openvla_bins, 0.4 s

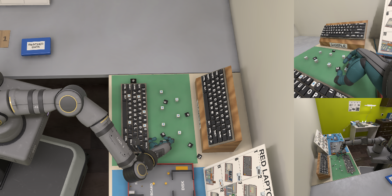R 48 147 1492, -9 -42 90, 100 -6 7, 15, tips 14 20 90, 14 59 92, 5 36 63. Base. Camera 1443, 4 -43 -90

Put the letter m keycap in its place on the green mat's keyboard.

128 127 128 128 128 128 48 128 128 128 128 128 128 128 128 128 129 125 129
